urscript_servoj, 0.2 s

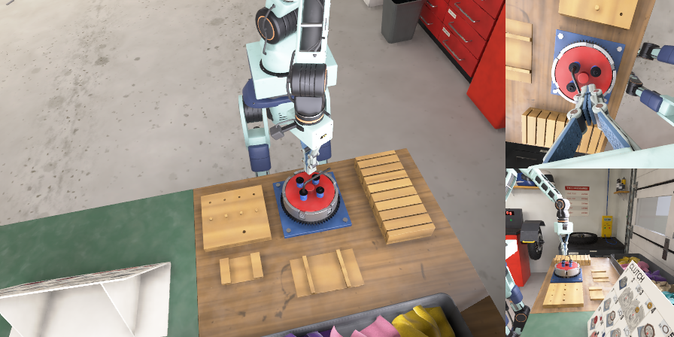R joints -33 24 -40 118 22 45 43, 446 -4 161, 0 0 -100, -89 -46 0, 0. Torso joints 430. Base. Camera 1024 -134 903, -63 -2 -77, 13 98 -13
servoj([-0.5728, 0.4188, -0.6904, 2.0537, 0.3765, 0.7911, 0.7502])
rq_move(255)
set_torso([0.430])
set_base([0.000, 0.000, 0.0000])

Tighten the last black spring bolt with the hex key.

servoj([-0.5655, 0.4347, -0.6712, 2.0883, 0.3986, 0.7452, 0.7366])
set_base([0.000, 0.000, -0.0003])
